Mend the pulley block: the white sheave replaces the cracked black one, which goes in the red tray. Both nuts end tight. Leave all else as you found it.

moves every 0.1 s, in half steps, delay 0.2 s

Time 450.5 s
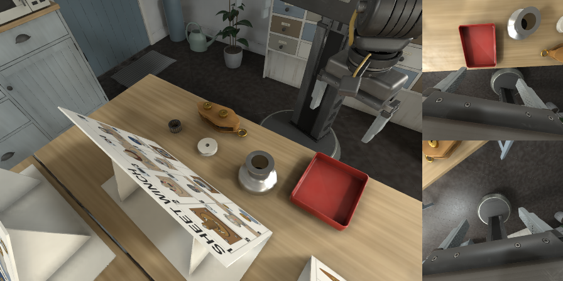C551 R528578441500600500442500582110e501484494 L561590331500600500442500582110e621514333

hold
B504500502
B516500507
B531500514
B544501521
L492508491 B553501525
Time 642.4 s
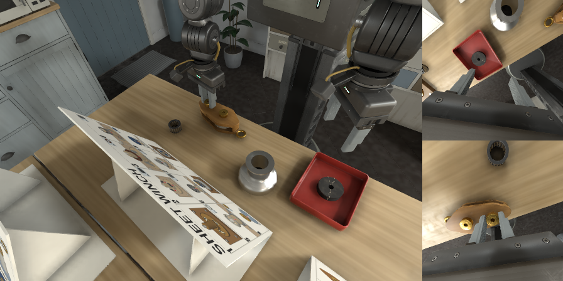C551 R491623387500600501433500574027e466511426 L561595328500600501491499600076e617509311

R500504500
hold
hold
R500504500500532500500
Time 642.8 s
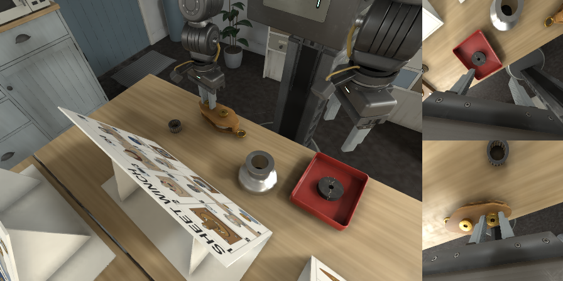C551 R491623387500600500433500574026e466512426 L561595328500600501491499600076e617509311

R500504500500564500500
R500506500500580500500
R500506500500584500500
R500506500500584500500
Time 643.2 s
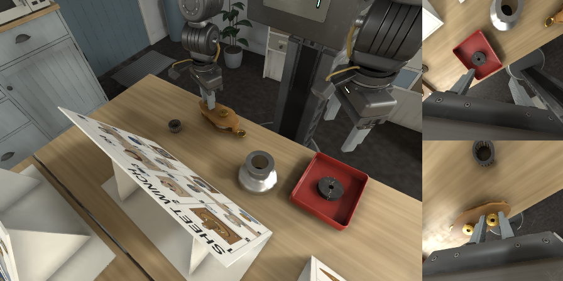C551 R491623387500600501456500590026e465513426 L561595328500600501491499600076e617509311

R500506500500582500500e494514499
R500506500500582500500
R500506500500584500500
R500506498500594500500
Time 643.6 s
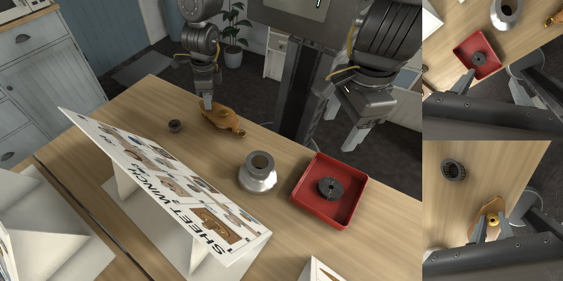C551 R491623387500600500520500598026e462516427 L561595328500600500491500600076e617509311

R502506498500604500500
R502506498500610500500
R500506498500612500500e492522499
R500506498500610500500
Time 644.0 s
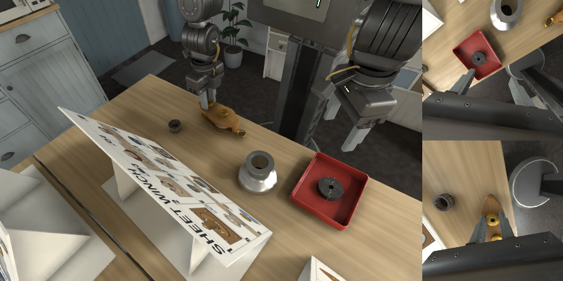C551 R491623387500600500579500561026e460521428 L561595328500600500491500600076e617509311

R500506498500610500500
R500506498500610500500
R500506498500612500500
R499506496500612500500e494520499
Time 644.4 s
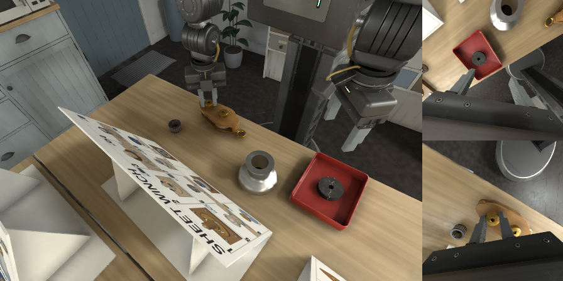C551 R491623387500600500599500487026e457524429 L561595328500600501491499600076e617509311

R499506496500612500500
R499506496500612500500
R498506498500610500500
R498506498500610500500
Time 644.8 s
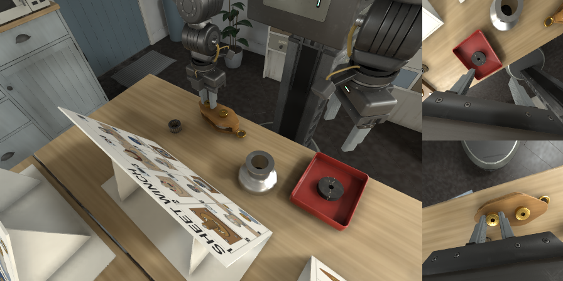C551 R491623387500600500568500427026e456527429 L561595328500600500491500600076e617508311

R498506498500610500500e502504498
R498506498500612500500e506492497
R498504498500610500500
R498504500500610500500e502506498
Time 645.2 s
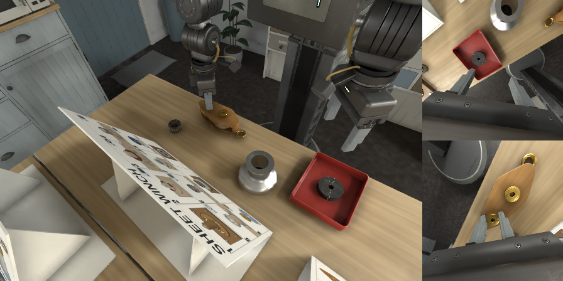C551 R491624387500600500486500401026e455529429 L561595328500600500491500600076e617509311

R498504500500612500500e504496497
R498504500500610500500
R498504500500612500500e496512501
R498504500500612500500e498504500
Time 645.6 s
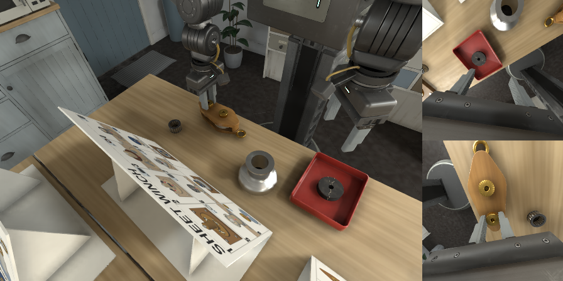C551 R491624387500600500421500439026e455530429 L561595328500600501491499600076e617509311

R498506500500610500500e504494497
R500504502500612500500
R500504502500604500500
R500504502500568498500
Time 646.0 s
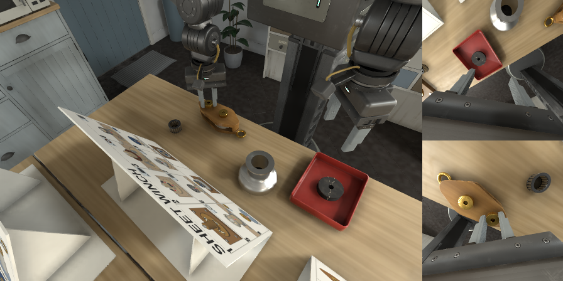C551 R491624387499600500401499513026e455530429 L561595328500600501491499600076e617508311

hold
hold
hold
hold
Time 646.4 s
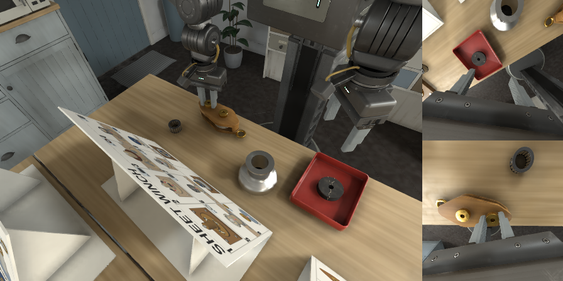C551 R491624387500600500409500542026e454532430 L561595328500600501491499600076e617508311

R500502502500500500516
hold
R500500500
R500498500500494500500
R500498500500456500500e504486499
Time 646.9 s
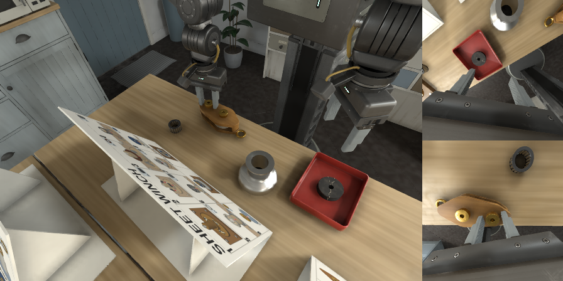C551 R491624387500600500409500542043e454532430 L561595328500600501491499600076e617509311

R500500500500416500500
R500498500500396500500
R502500502502390500500e510478496
R502500500500390500500
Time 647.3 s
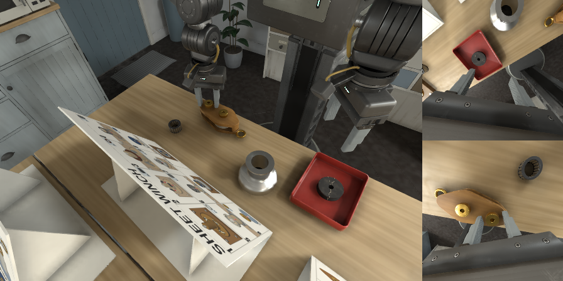C551 R491624387500600500401500514042e455530429 L561595328500600501491499600076e617508311

R500500500500392500500
R500500500500390500500
R500500500500390500500e508478499
R498500500500390500500
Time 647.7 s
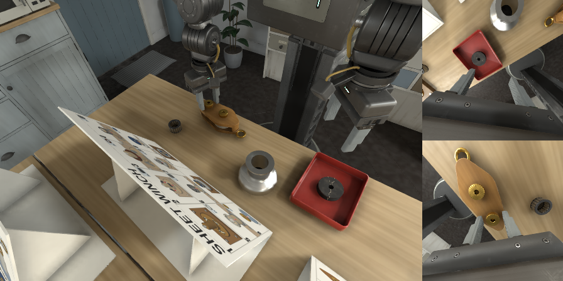C551 R491624387500600500426500433042e457526429 L561595328500600501491499600076e617509311

R500498500500392500500
R500498500500392500500e510478498
R498500502500390500500
R500500502500390500500
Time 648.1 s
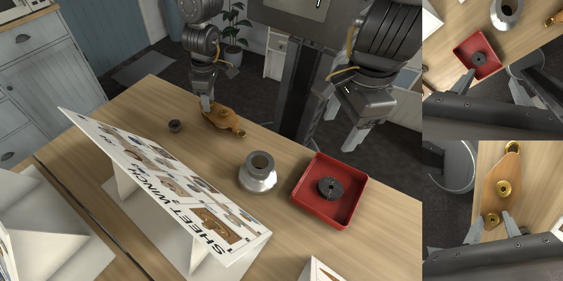C551 R491624387500600500495500400042e459521428 L561595328500600501491499600076e617508311

R500500500500390500500e513480496
R500500500500392500500
R500500500500390500500
R500500500500390500500e512480498
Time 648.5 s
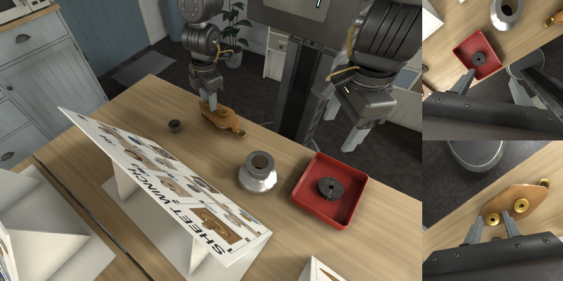C551 R491624387500600500568500426042e462517427 L561595328500600501491499600076e617508311

R500498500500390500500
R500498500500392500500e516476497
R500500500500392498500
R500500500500390498500e500498502
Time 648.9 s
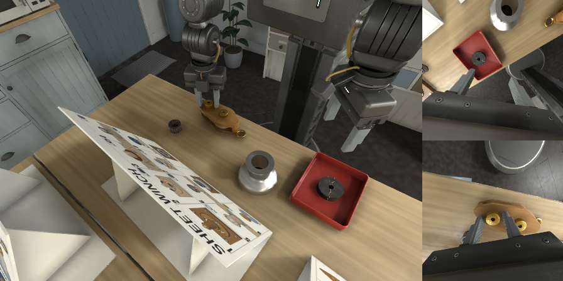C551 R491624387500600500600500496042e465513426 L561595328500600501491499600076e617508311

R500500500500390500500
R498500500500392500500e496504501
R500500500500390500500e496504501
R500500500500392500500
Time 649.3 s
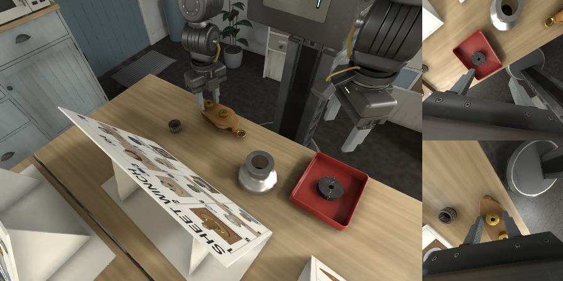C551 R491624387500600500580500560042e466513426 L561595328500600501491499600076e617509311

R500500500500390500500e502498500
R500500500500392500500e498502500
R500500500500390500500
R500500500500392500500
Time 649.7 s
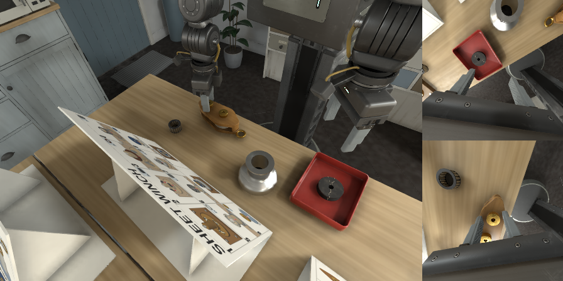C551 R491624387500600500504500600042e465513426 L561595328500600501491499600076e617509311

R500500500500396500500
R500500502500434500500
R500498500500474500500
hold
